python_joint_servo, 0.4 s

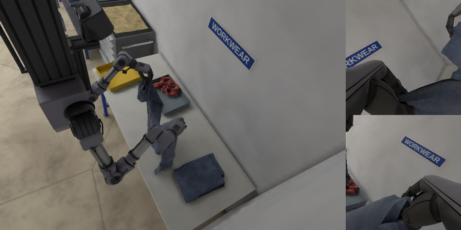R joints 3 21 125 41 -63 -14, 523 -246 1310, 39 23 -89, 78 44 45, 0, tips 22 61 116, 24 82 129, 5 47 126, -13 68 122, -33 69 110. L joints 11 -2 126 33 -82 -26, 527 143 1339, 35 -28 -89, -70 55 -45, 2, tips 14 -32 124, 21 -49 125, 5 -49 127, -11 -45 121, -28 -48 109. Torso joints 793. Base. Camera 18 -748 2415, 39 43 -81, 86 -48 16
right.servo_j([0.048, 0.372, 2.179, 0.724, -1.092, -0.239])
right.gripper.move(0.000)
right.move_thumb(0.022, 0.061, 0.116)
right.move_index(0.024, 0.082, 0.129)
right.move_middle(0.005, 0.047, 0.126)
right.move_ring(-0.013, 0.068, 0.122)
right.move_little(-0.033, 0.069, 0.110)
left.servo_j([0.199, -0.033, 2.198, 0.578, -1.426, -0.458])
left.gripper.move(0.002)
left.move_thumb(0.014, -0.032, 0.124)
left.move_index(0.021, -0.049, 0.125)
left.move_middle(0.005, -0.049, 0.127)
left.move_ring(-0.011, -0.045, 0.121)
left.move_little(-0.028, -0.048, 0.109)
torso.move(0.793)
base.move(0.000, 0.000, 0.000)

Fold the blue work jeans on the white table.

right.servo_j([0.245, 0.337, 2.057, 0.759, -1.140, -0.272])
right.move_thumb(0.020, 0.071, 0.109)
right.move_index(0.024, 0.080, 0.129)
right.move_middle(0.005, 0.036, 0.119)
right.move_little(-0.032, 0.069, 0.110)
left.servo_j([0.378, -0.051, 2.070, 0.552, -1.411, -0.423])
left.gripper.move(0.000)
left.move_thumb(0.019, -0.071, 0.106)
left.move_index(0.019, -0.028, 0.115)
left.move_middle(0.005, -0.036, 0.119)
left.move_ring(-0.011, -0.042, 0.119)
left.move_little(-0.028, -0.049, 0.109)
